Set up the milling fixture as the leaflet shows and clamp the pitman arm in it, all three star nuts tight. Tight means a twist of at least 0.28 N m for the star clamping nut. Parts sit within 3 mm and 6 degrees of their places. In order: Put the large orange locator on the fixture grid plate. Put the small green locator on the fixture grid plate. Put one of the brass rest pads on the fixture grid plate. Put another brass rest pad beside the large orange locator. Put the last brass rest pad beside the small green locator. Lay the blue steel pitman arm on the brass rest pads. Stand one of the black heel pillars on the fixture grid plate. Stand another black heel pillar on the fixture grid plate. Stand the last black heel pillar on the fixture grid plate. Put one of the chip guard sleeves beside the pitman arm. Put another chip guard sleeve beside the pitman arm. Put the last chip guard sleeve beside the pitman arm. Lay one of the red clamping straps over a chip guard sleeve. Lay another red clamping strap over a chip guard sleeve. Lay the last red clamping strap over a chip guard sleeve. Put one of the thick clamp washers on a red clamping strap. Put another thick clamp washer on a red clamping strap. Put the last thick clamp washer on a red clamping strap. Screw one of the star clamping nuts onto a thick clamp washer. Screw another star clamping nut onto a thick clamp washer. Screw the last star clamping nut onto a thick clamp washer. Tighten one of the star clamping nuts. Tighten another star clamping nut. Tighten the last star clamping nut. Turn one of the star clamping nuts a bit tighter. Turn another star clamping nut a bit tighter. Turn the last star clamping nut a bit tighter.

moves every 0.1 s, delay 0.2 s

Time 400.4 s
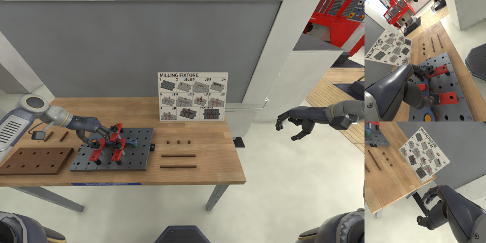C545 R600596332500600500455500589041t515519624i524574625m507575626r490540566l479539560e618599257 L408621338499600500408499462052t515486624i524420626m506420625r490460566l479461560e378577255 E500546

L508500498500482500500
L508499499501482500500
L508500499501482500500
L508500499500482500500
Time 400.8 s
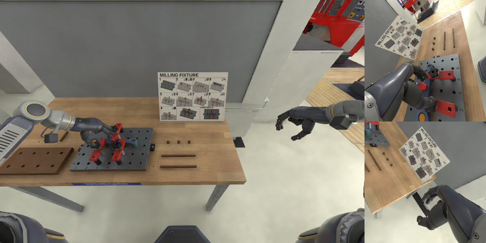C545 R600596332500600500455500589041t515519624i524574625m507575626r490540566l479539560e618599257 L412621338499600500422499438052t515486624i524420626m506420625r490460566l479461560e377577249 E500546

L508501499500482500500e498494491
L508500499500482500500
L508500499500482500500
L508499500500482500500
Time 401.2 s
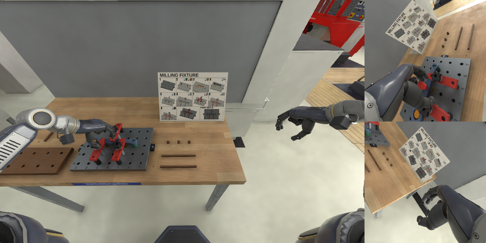C545 R600596332500600500455500589041t515519624i524574625m507575626r490540566l479539560e618599257 L415621338499600499442499419052t515486624i524420626m506420625r490460566l479461560e376576245 E500546

L509499500500482500500
L509499499500482500500e498490501
L509499499500482500500e498490503
L509499499500482500500e499494506
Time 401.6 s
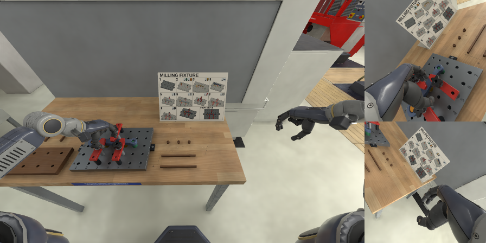C545 R600596332500600500455500589041t515519624i524574625m507575626r490540566l479539560e618599257 L419621338499600499466499406052t515486624i524420626m506420625r490460566l479461560e376572244 E500546

L509500499500482500500e500498509
L509502499500481500500e501500512
L508504499501482500500e502504512
L506507500501485500500e502507511
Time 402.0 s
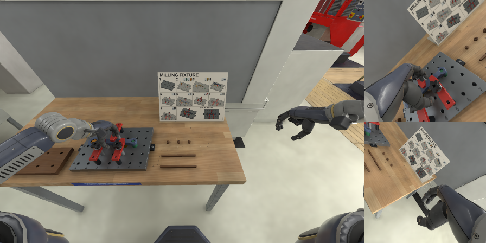C545 R600596332500600500455500589041t515519624i524574625m507575626r490540566l479539560e618599257 L423622338500600499493499400052t515486624i524420626m506420625r490460566l479461560e376571248 E500546

L504511500500488499500e502509509
L502514499
L501514499500498500500
L500508499
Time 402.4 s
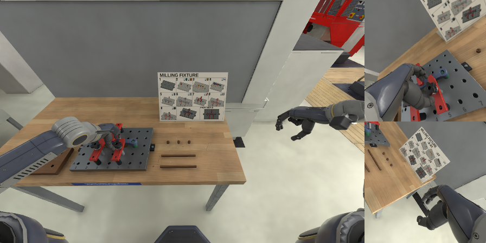C545 R600596332500600500455500589041t515519624i524574625m507575626r490540566l479539560e618599257 L425626338501600499510499401052t515486624i524420626m506420625r490460566l479461560e377575251 E500546

L500502499
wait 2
Lt500495500i500506500m500505500
hold
Li500506500m500505500
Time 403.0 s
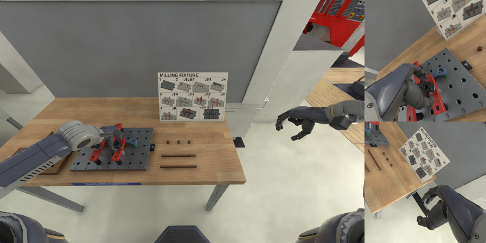C545 R600596332500600500455500589041t515519624i524574625m507575626r490540566l479539560e618599257 L425628339500600499511499401051t515486624i524420626m506420625r490460566l479461560e377576251 E500546

Lt500496500i500506500m500505500
Lt499496500i500507500m500505500
Lt499496500i500507500m500505500
Lt500496500i500507499m500505500
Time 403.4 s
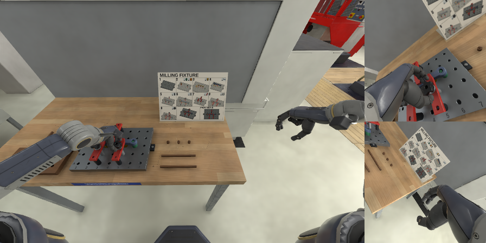C545 R600596332500600500455500589041t515519624i524574625m507575626r490540566l479539560e618599257 L425628339500600499511499401038t516481624i524428626m506427625r490460566l479461560e377576251 E500546

Lt500496500i500502499m500505500
Lt500496500m500505500
Lt500498500m500501500
Lt500494499i499505499m500502499l500500499
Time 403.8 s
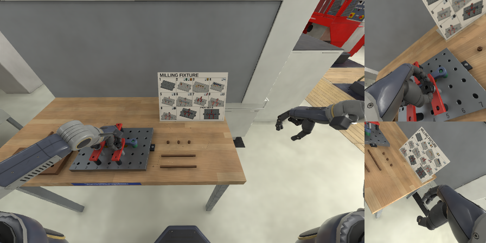C545 R600596332500600500455500589041t515519624i524574625m507575626r490540566l479539560e618599257 L425628339500600499511499401029t515477625i524433625m506433625r490460566l479461560e377576251 E500546

Lt501489498i499508499m500505498r500500497l500500497
Lt501489497m500506497l501500497
Lt501488497i499509498m500507497r500500497
Lt501488497m500507498r500500497l501499497
L500499499500509500500t501487497
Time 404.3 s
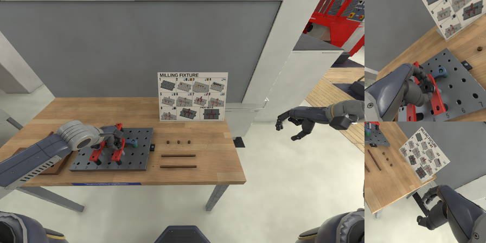C545 R600596332500600500455500589041t515519624i524574625m507575626r490540566l479539560e618599257 L425628339500600499511499401026t515475624i524434626m506434625r490460563l479461557e377576251 E500546

L500500498500525500500r500500497l500500498
L500500498500535500500r500500497l500500498
L500499498500536500500t500486497i498508498m500508498l500500498e497481497
L500499498500536500500t500484496i498509498m500509497r500499498l500499498
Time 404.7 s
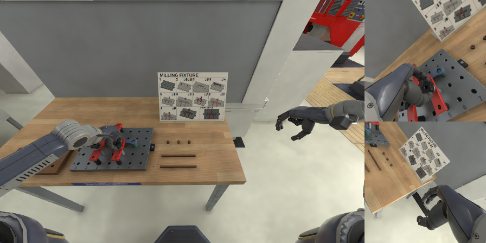C545 R600596332500600500455500589041t515519624i524574625m507575626r490540566l479539560e618599257 L425628338500600499486499401025t516474624i525435625m506434625r491460560l479461554e376573248 E500546

L500499498500537500500r499499498
L500499498500538499500i498510497l500499499
L500500498500539499500m500510496r499499499l500499499
L499500498500539500500e506509525
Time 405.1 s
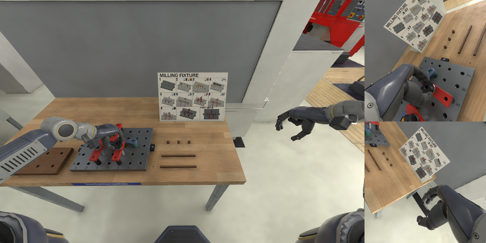C545 R600597332500600500455500589041t515519624i524574625m507575626r490540566l479539560e617599257 L425628338499600499437499423025t516474624i524435626m506434626r490459557l479460552e376573250 E500546

L499500498500539500500
L500499498500535500500r500498499l500499499
L500499498500520500500
hold
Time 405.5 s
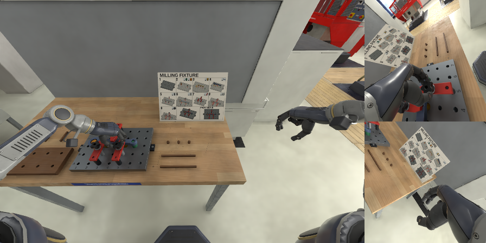C545 R600597332500600500455500589041t515519624i524574625m507575626r490540566l479539560e617599257 L425628338500600500405500470024t516474624i524435625m506434625r490458557l478459551e379577261 E500546

hold
hold
L499499498500510501500e503496512
L499499498500520500500
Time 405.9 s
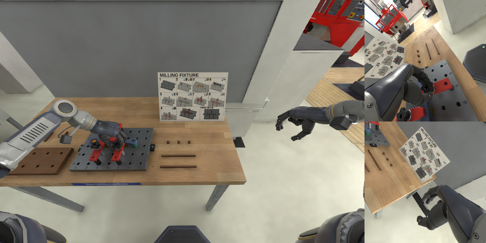C545 R600596332500600500455500589041t515519624i524574625m507575626r490540566l479539560e618599256 L425628338500600500402500481024t516474624i524435625m506434625r490457556l478458550e380577262 E500546

L499499498500523500500
L499499498500521500500e508495522
L499499498500513500500
hold
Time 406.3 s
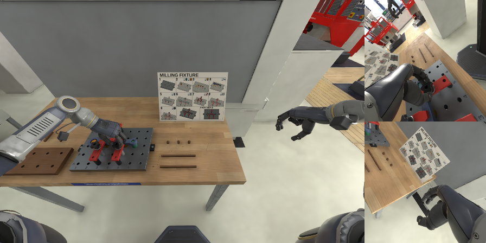C545 R600596332500600500455500589041t515519624i524574625m507575626r490540566l479539560e618599256 L425628338500600500400500508024t516474624i524436625m506434625r490457556l478458550e382575270 E500546

L499499498500501501500t499484496i498508498
hold
L499499498500502500500
L499499498500512500500
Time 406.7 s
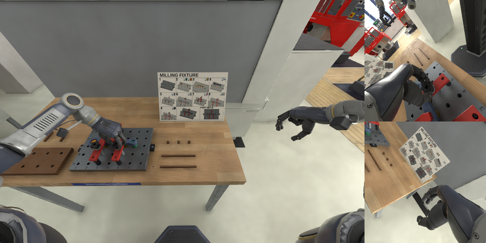C545 R600596332500600500455500589041t515519624i524574625m507575626r490540566l479539560e618599256 L425628338499600500401499516024t516474624i524435625m506434625r490457556l478458550e383575272 E500546

L499499498500522500500
L499499498500527500500e513492526
L499499499500527501500
L499499499500517501500t497484495
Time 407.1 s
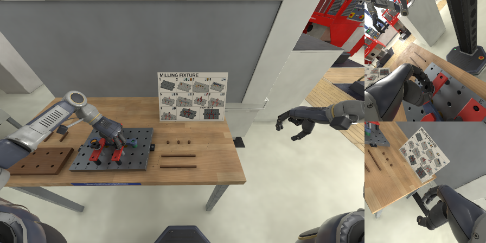C545 R600597332500600500455500589041t515519624i524574625m507575626r490540566l479539560e618599256 L425628338500600500407500537024t516474624i524435626m506434625r490457556l478458550e386573279 E500546

L499499498500506500500
hold
hold
L499499498500512500500
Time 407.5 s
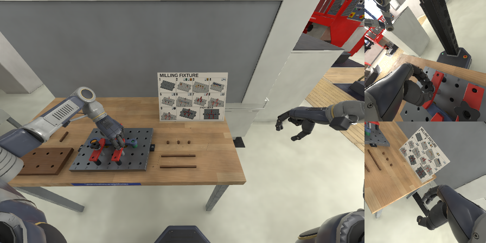C545 R600597332500600500455500589041t515519624i524574625m507575626r490540566l479539560e617600256 L425629338500600500417500556024t517474624i524435626m506434625r490457556l478458550e388572282 E500546

L499499498500525501500t495485496m500509497
L499499498500529501500e515490522
L499499498500527500500e513482519
L499499498500517500500t493484495
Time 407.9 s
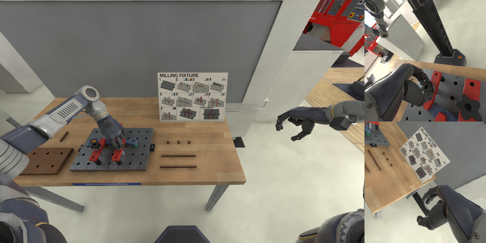C545 R600597332500600500455500589041t515519624i524574625m507575626r490540566l479539560e618600256 L425629338500600500432499573024t518474624i524435626m505434625r490457556l478458550e392570288 E500546

L499499498500507500500
Lt490484495
hold
Lt494488497i500506498m501506498
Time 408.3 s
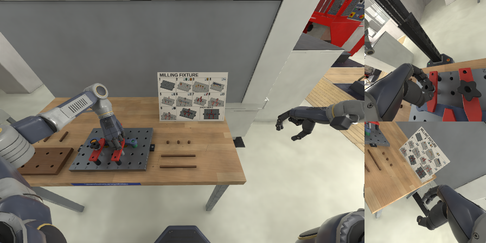C545 R600596332500600500455500589041t515519624i524574625m507575626r490540566l479539560e617599256 L425628338500600500448500585024t519474624i523436626m505435625r490457556l478458550e394567291 E500546

Lt497496499i500502499m501502499
Lt500501500i500499500m500499500
Lt500502500i499498500m500498500
Lt499503500i499497500m500496500
Lt499504500i500496500m500496500
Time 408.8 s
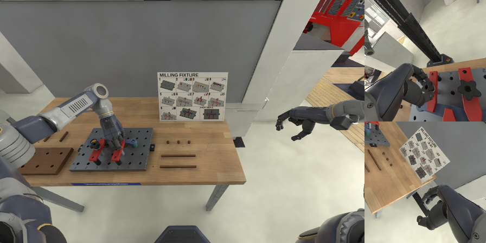C545 R600596332500600500455500589041t515519624i524574625m507575626r490540566l479539560e617599256 L425628338500600500448500586026t520475624i524434626m504433626r490457556l478458550e394567291 E500546

Lt497512500i500487500m501487500r500502503l500502504
Lt497509500m502486499r500503504l500501503
Lt497506500i500492500m502491499r500501504l501502506
Lm501499500r500501503l501501502
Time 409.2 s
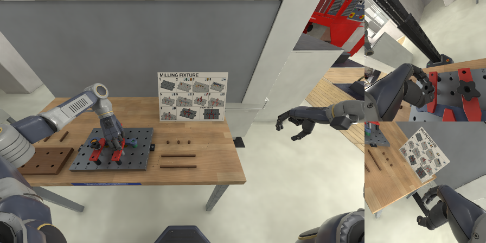C545 R600596332500600500455500589041t515519624i524574625m507575626r490540566l479539560e618599257 L425628338500600500449500586044t518483625i523425626m505424626r490458558l478459552e394567291 E500546

Ll500500502
Lt499500500r500500502l500500502
L500499499r500500502
L500498500r500500502
L500496500500499500500r500500502l500500502
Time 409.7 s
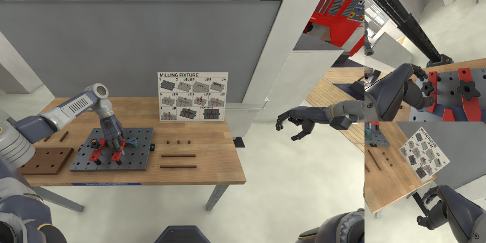C545 R600596332500600500455500589041t515519624i524574625m507575626r490540566l479539560e618599257 L425628338500600500448500586051t515487625i523421626m506420625r490459562l478460557e394567291 E500546

L500495499500492500500r500500502
L500495499500485500500r500500502l501500501e494498494
L500495499500482500500r500500502
L499495498500481500500l501501501
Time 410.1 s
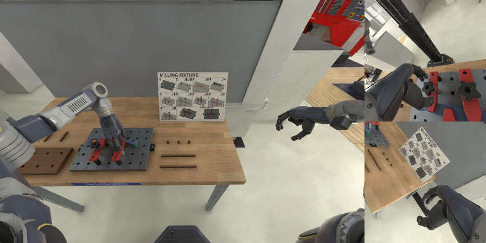C545 R600596332500600500455500589041t515519624i524574625m507575626r490540566l479539560e617599256 L425627338500600500442500581051t515487625i523421626m506420625r490460565l478460559e392566290 E500546

L500495498500481500500
L499495499500482500500
L499495499501482500500e491500488
L499495498501481500500e490499486
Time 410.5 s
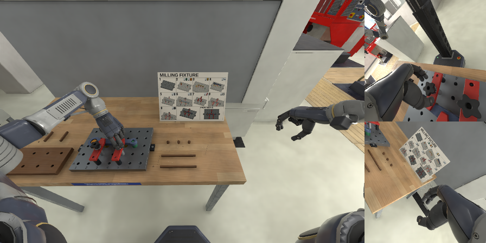C545 R600596332500600500455500589041t515519624i524574625m507575626r490540566l479539560e618599257 L425625338499600500421500562051t515487625i523421626m506420625r490460566l479461560e388567284 E500546

L499495498500481500500e490498484
L500495498500482499500
L501494499500482500500
L501495499500482500500
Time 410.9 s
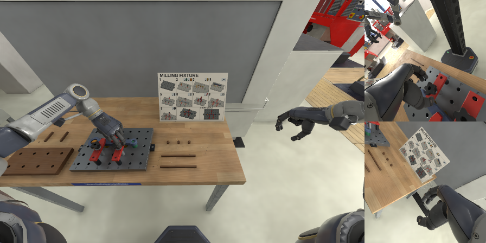C545 R600597332500600500455500589041t515519624i524574625m507575626r490540566l479539560e618599257 L425623338499600500407499537051t515487625i523421626m506420625r490460566l479461560e384567277 E500546

L500495499501482500500
L499495499501482500500e492497483
L499495499500481500500e493497484
L499495499500481500500e494498485
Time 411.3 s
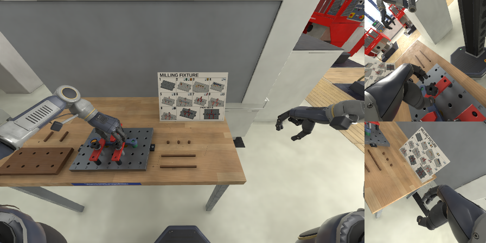C545 R600596332500600500455500589041t515519624i524574625m507575626r490540566l479539560e618599257 L425621338499600500401499510051t515487625i523421626m506420625r490460566l479461560e381567270 E500546

L500495499500482499500e494497484
L500495498500482499500
L500494499500482500500
L500494500501482500500
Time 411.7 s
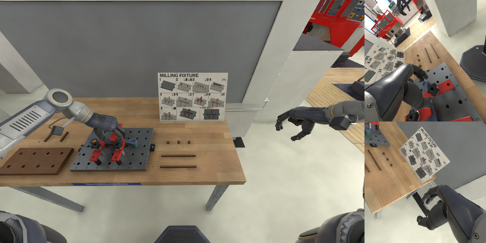C545 R600597332500600500455500589041t515519624i524574625m507575626r490540566l479539560e618600257 L425619338500600499402500482051t515487625i523421626m506420625r490460566l479461560e378565262 E500546

L500495499501482500500e496491486
L499495499500482500500
L500494499500481500500
L500494499500481500500
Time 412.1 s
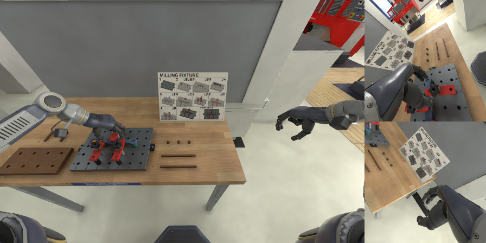C545 R600596332500600500455500589041t515519624i524574625m507575626r490540566l479539560e618599257 L425616338499600499410499455051t515487625i523421626m506420625r490460566l479461560e376562256 E500546

L500494499500482500500
L500495499500482500500e499485491
L500499499501482500500e500482492
L500503498501482500500
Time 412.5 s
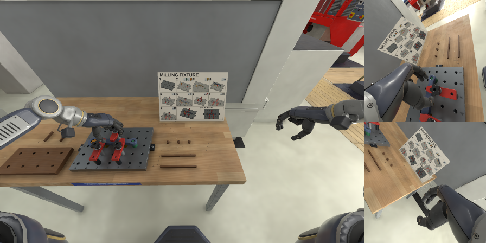C545 R600596332500600500455500589041t515519624i524574625m507575626r490540566l479539560e618599257 L425614338500600499427499432051t515487625i523421626m506420625r490460566l479461560e375556251 E500546

L500504498500481500500
L500504499500481500500
L501504499500482500500
L501504498500482500500
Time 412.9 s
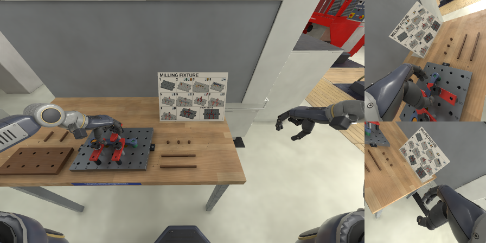C545 R600596332500600500455500589041t515519624i524574625m507575626r490540566l479539560e618599257 L425615338500600499449499414051t515487625i523421626m506420625r490460566l479461560e376548249 E500546

L501504498500481500500e503488504
L500504499500481500500e501497505
L500504500500481500500e501498508
L499504500501481500500e502498510
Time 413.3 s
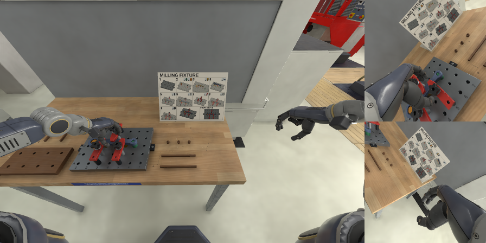C545 R600596332500600500455500589041t515519624i524574625m507575626r490540566l479539560e618599257 L425617338500600499474499403051t515487625i523421626m506420625r490460566l479461560e377543250 E500546

L499505499500481500500e501502510
L499504499500483500500e500505509
L500501499500489500500e501503508
hold
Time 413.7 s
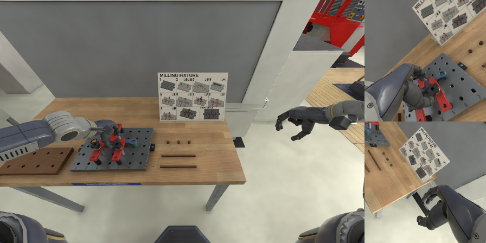C545 R600597332500600500455500589041t515519624i524574625m507575626r490540566l479539560e618599257 L425620338500600499502499400051t515487625i523421626m506420625r490460566l479461560e378544254 E500546

hold
hold
hold
hold
hold
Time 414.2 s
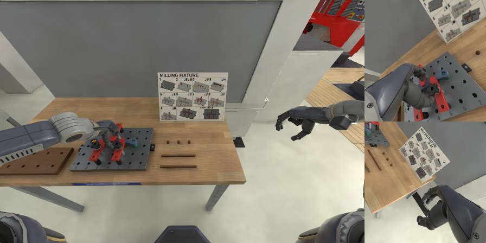C545 R600596332500600500455500589041t515519624i524574625m507575626r490540566l479539560e618599257 L425620338500600499508499400051t515487625i523421626m506420625r490460566l479461560e378544255 E500546

L500501499
hold
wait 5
L500506499501496500500
L501512500502493500500
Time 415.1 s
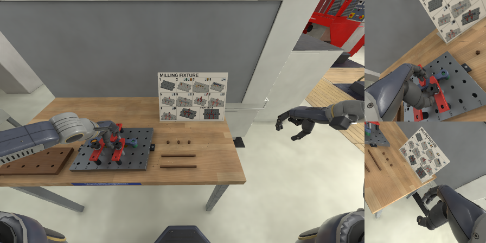C545 R600596332500600500455500589041t515519624i524574625m507575626r490540566l479539560e618599257 L425620338500600499508499400051t515487625i523421626m506420625r490460566l479461560e378544255 E500546

L502514500501495500500
L501512499500498500500
L499510499
L500508499
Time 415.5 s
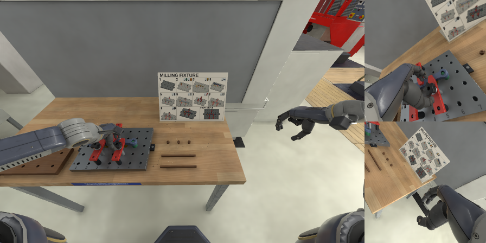C545 R600597332500600500455500589041t515519624i524574625m507575626r490540566l479539560e618599257 L425626338500600500515500401051t515487625i523421626m506420625r490460566l479461560e377550257 E500546

hold
hold
hold
Lt500495500i501505500m500505500
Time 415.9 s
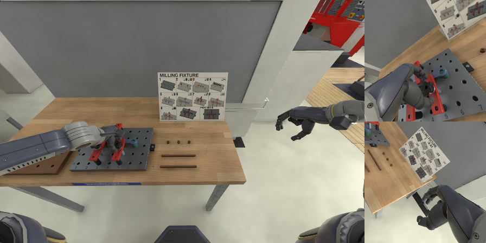C545 R600596332500600500455500589041t515519624i524574625m507575626r490540566l479539560e618599257 L425628339500600500515500401051t515487625i523421626m506420625r490460566l479461560e377552258 E500546

hold
Lt500495500i500505500m500505500
Lt500495500i500506500m500505500
Lt500496500i500506500m500505500
Lt500496500i500506500m500505500
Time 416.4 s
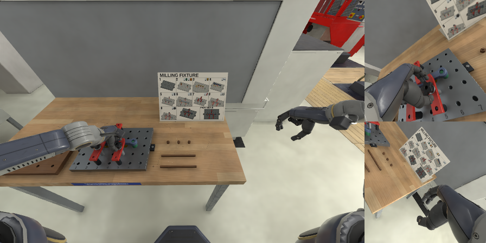C545 R600596332500600500455500589041t515519624i524574625m507575626r490540566l479539560e618599257 L425628339500600500515500401039t515481625i524427626m506426625r490460566l479461560e377552258 E500546

Lt500495500i500506500m500505500
Lt500495500i500506500m500505500
Lt500495500i500506500m500501500
Lt500496499i499503499m500502499l500500499
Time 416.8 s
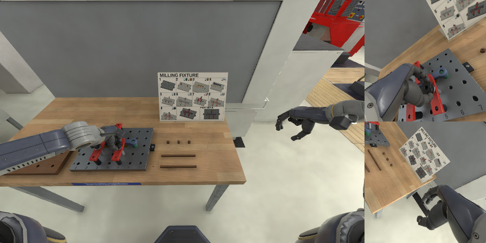C545 R600597332500600500455500589041t515519624i524574625m507575626r490540566l479539560e618599257 L425628339500600500515500401029t515476625i524434626m506431626r490460566l479461560e377552258 E500546

Lt501490497i499504498m500506497r500500498l500500498
Lt501485496i499506498m500509497r500500497l501500497
Lt501488497i499506498m500507498r500500497
Lt501488497i499506498m500508498r500500497l501499497
Lt502487497i499506498r500500497
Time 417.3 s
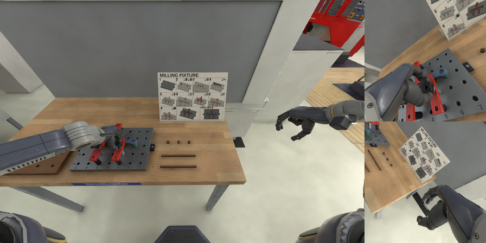C545 R600596332500600500455500589041t515519624i524574625m507575626r490540566l479539560e618599257 L425628338500600500515500401025t515474624i524436625m506432625r490460564l479461558e377552258 E500546

Lr500500497l500500498
Lr500500497l500500498
L500500498500508500500t502485496i498507498m500508497l500500498e501492498
L500501498499523500500t502484496m500509497r500499497l500499498
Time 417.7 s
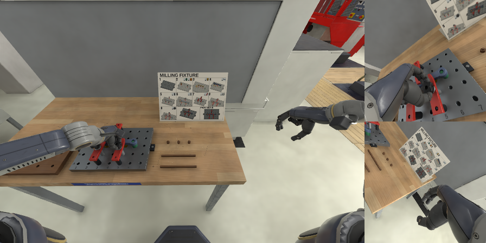C545 R600596332500600500455500589041t515519624i524574625m507575626r490540566l479539560e618599257 L425628338500600500515500401025t515474624i524436625m506432625r490460560l479461555e377552258 E500546

L500501498499531500500t501484496i498508498l500499498
L500500498500530500500t498484496r500499498e501487493
L501501498501527499500t494485496r500499498l500499499e498505493
L502501498501526499500t490486496i499510497l500499499e494523491
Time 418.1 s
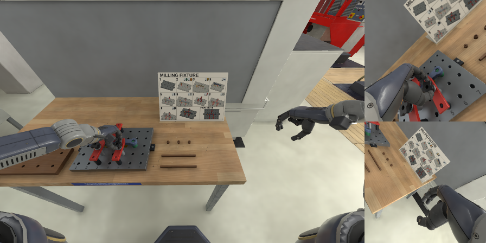C545 R600596332500600500455500589041t515519624i524574625m507575626r490540566l479539560e618599257 L425628339499600500478499403023t523472624i523435625m505433625r490459557l479459552e378544254 E500546

L502501498500528500500t488485496r499499499e492546490
L503500498500531500500t486485495r499498499e495560493
L503500497500535499500
L503500497499539499500
